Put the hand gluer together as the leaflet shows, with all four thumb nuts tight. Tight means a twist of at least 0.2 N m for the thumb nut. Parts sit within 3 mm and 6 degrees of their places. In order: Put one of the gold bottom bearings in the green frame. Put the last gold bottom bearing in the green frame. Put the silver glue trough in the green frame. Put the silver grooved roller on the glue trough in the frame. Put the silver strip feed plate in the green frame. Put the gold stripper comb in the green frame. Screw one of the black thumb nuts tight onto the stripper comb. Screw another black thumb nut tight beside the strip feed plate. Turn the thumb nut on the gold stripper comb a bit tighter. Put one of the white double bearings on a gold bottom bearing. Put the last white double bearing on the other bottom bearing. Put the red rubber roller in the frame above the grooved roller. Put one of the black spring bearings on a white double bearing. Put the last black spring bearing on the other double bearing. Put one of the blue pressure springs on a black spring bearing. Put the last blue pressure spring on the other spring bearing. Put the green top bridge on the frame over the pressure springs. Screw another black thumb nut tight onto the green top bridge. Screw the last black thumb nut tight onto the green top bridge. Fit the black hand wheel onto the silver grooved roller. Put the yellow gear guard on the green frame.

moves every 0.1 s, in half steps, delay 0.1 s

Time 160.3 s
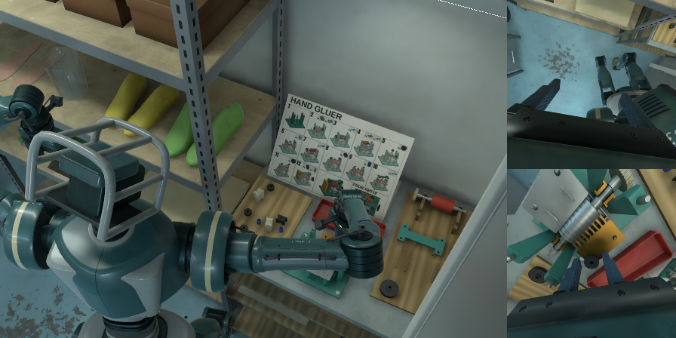C552 R558834445503600506437497578039e551738379 L372748453497600499587502450110e303726447

R500500500500438500500
R500500500500440500500
R500500500500440500500
R500500500499438498500
R498500501499438498500
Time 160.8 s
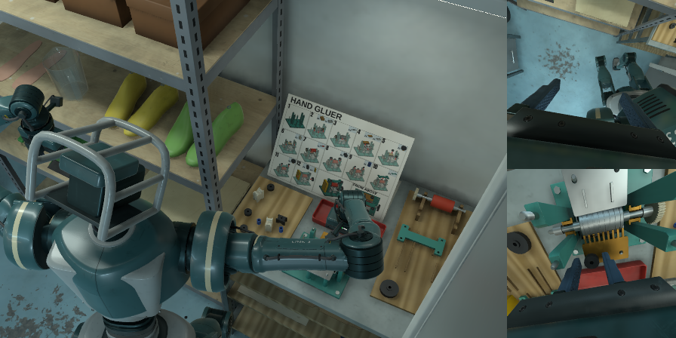C552 R557834444500600506405498531039e551738379 L372748453497600499587502450110e303726447

R497500500498438501500
R499500498498438501500
R502500499500440500500
R500500500500440500500
R500500500500438500500
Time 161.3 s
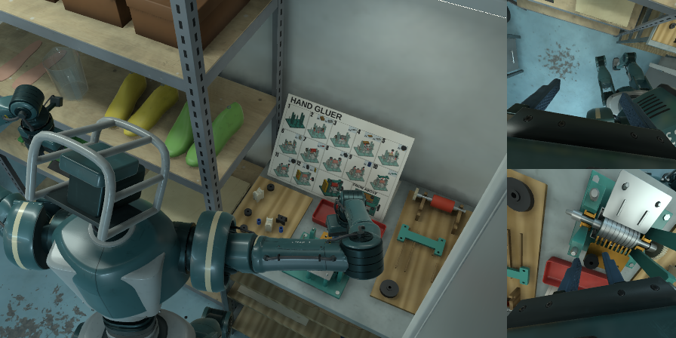C552 R555834442497600504404498474039e551738379 L372748453497600499587502450110e303726447

R500500500500438500500
R500500500500450500500
R500500500500476500500
R500500500500494500500
hold
